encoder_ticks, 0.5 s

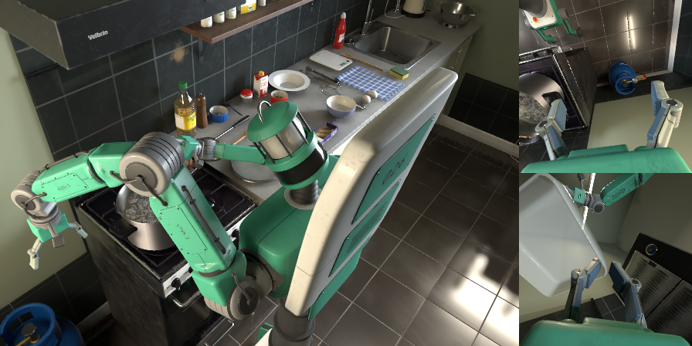R joints 58 18 123 80 -1 -42 -24, 569 44 338, 0 85 53, -11 -53 84, 15. L joints 156 4 -26 98 8 -59 -30, 467 477 294, 0 0 -100, 0 100 0, 116. Torso joints 402. Base. Camera -354 695 1215, 46 -59 -67, -76 -65 4
2703,2252,3443,2964,2041,1573,1775,15,3817,2095,1751,3158,2144,1379,1708,116,402,0,0,2048

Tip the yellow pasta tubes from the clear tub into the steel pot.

2790,2300,3368,3002,2015,1638,1855,0,3818,2095,1751,3159,2144,1380,1708,116,402,0,0,2048
